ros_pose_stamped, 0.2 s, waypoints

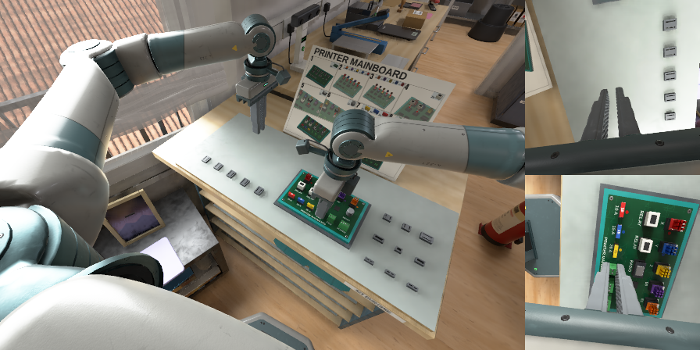R 470 32 891, -1 0 -100, 99 -16 -1, 11. L 624 298 959, 0 0 -100, -99 17 0, 13. Base. Camera 124 36 1420, 56 28 -78, 45 -90 0
right_pose: {position: {x: 0.4702, y: 0.0318, z: 0.8913}, orientation: {x: -0.762, y: -0.647, z: 0.003, w: 0.003}}
right_gripper: {position: 0.0110}
left_pose: {position: {x: 0.6244, y: 0.2983, z: 0.9590}, orientation: {x: -0.645, y: 0.764, z: 0.002, w: 0.001}}
left_gripper: {position: 0.0127}
base: {forward: 0.0000, left: 0.0000, turn_left: 0.000}

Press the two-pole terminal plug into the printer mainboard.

right_pose: {position: {x: 0.4710, y: 0.0315, z: 0.8902}, orientation: {x: -0.763, y: -0.647, z: 0.001, w: 0.000}}
right_gripper: {position: 0.0000}
left_pose: {position: {x: 0.6244, y: 0.2984, z: 0.9590}, orientation: {x: -0.645, y: 0.764, z: 0.003, w: 0.001}}
base: {forward: 0.0000, left: -0.0001, turn_left: 0.000}
